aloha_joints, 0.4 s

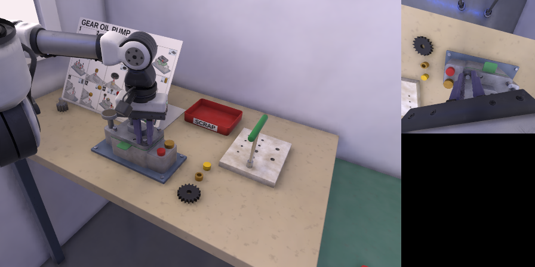R joints -73 90 90 139 90 89 88, 560 20 99, 0 0 -100, -44 90 -1, 16. Torso joints 665. Base. Camera 124 -335 517, 74 34 -58, 46 -88 7
[-1.275, 1.572, 1.578, 2.422, 1.578, 1.560, 1.538, 0.15, 0.665, 0.000, 0.000, 0.000]

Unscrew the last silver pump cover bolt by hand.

[-1.276, 1.575, 1.582, 2.419, 1.575, 1.555, 2.362, 0.15, 0.665, 0.000, 0.000, 0.000]
